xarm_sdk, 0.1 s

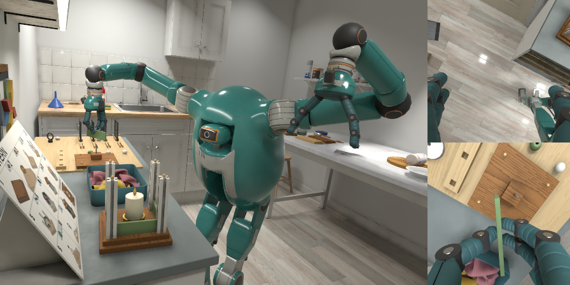R 368 -464 167, -1 -2 -100, -99 -17 2, 0, tips 0 -8 145, 12 9 147, -12 9 146. L 325 453 338, 30 0 -95, 0 -100 0, 126, tips 0 75 145, 12 -74 147, -12 -74 147. Base. Camera 1010 658 451, -78 -59 -23, -62 78 10
right.set_servo_cartesian([367.9, -464.0, 167.4, 179.1, -1.1, -80.3])
right.set_gripper_position(1)
right.move_thumb(0.0, -8.2, 144.7)
right.move_index(11.5, 8.8, 146.5)
right.move_middle(-11.5, 9.3, 145.8)
left.set_servo_cartesian([324.8, 452.7, 338.4, 179.9, -17.3, 0.0])
left.set_gripper_position(850)
left.move_thumb(0.0, 75.1, 145.4)
left.move_index(11.5, -74.1, 146.5)
left.move_middle(-11.5, -74.1, 146.5)
base.move(0.0, 0.0, 0.0)

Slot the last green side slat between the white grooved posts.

right.set_servo_cartesian([386.6, -408.3, 176.4, 179.0, -0.6, -74.8])
right.set_gripper_position(0)
right.move_thumb(0.0, 10.9, 134.1)
right.move_index(11.5, -7.5, 139.1)
right.move_middle(-11.5, -6.0, 138.8)
left.set_servo_cartesian([324.9, 452.7, 338.4, 179.8, -17.3, 0.0])
base.move(0.2, 0.1, 0.0)
